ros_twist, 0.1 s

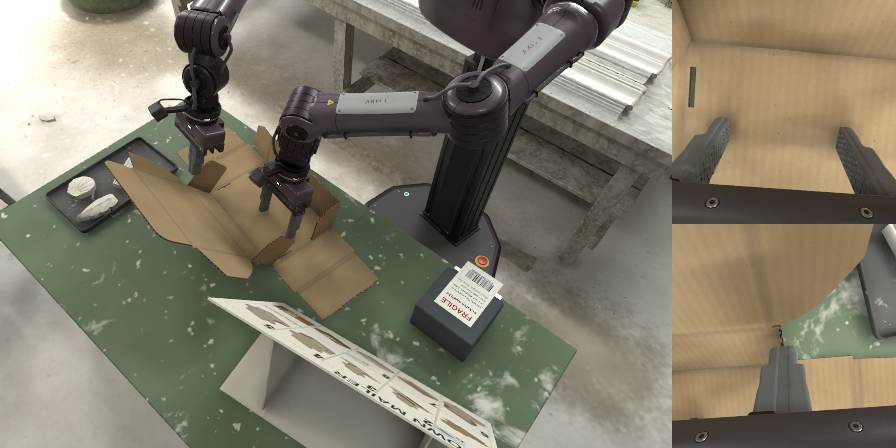R 674 -161 915, 33 1 -95, 1 -100 0, 0. L 586 2 837, 32 1 -95, 2 -100 0, 84. Base. Camera 904 566 1690, -39 -45 -80, -78 62 3

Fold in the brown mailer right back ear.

right_twist: {linear: {x: -0.116, y: -0.002, z: -0.014}, angular: {x: 0.00, y: 0.05, z: 0.03}}
right_gripper: {position: 0.000}
left_twist: {linear: {x: 0.000, y: 0.000, z: 0.000}, angular: {x: 0.00, y: 0.00, z: 0.00}}
left_gripper: {position: 0.084}
cmd_vel: {linear: {x: 0.000, y: 0.000}, angular: {z: 0.00}}
